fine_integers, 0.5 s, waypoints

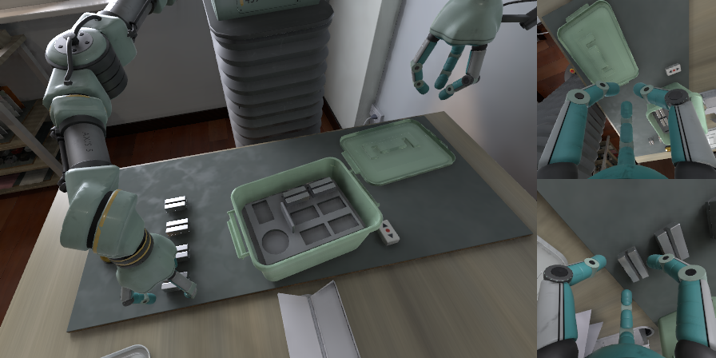R 639 -349 47, 0 0 -100, -41 91 0, 64, tips 0 -40 147, 34 20 147, -35 20 147. L 495 221 261, 0 0 -100, 99 12 0, 23, tips 0 20 146, 17 -10 146, -17 -10 146. Base. Camera 863 -173 554, -64 10 -76, 24 97 -7
63932,-34942,4682,-6579,30705,23,6380,0,-3967,14684,3443,1961,14655,-3497,2025,14707,49495,22142,26087,20863,23467,45,2345,0,1963,14642,1730,-953,14625,-1717,-984,14642,0,0,0

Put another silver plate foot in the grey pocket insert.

63945,-34844,3408,-6574,30699,22,6409,0,-3978,14681,3477,1969,14647,-3508,2044,14699,49501,22139,26085,20863,23469,47,2344,0,1954,14558,1716,-956,14629,-1721,-999,14638,-11,-4,3
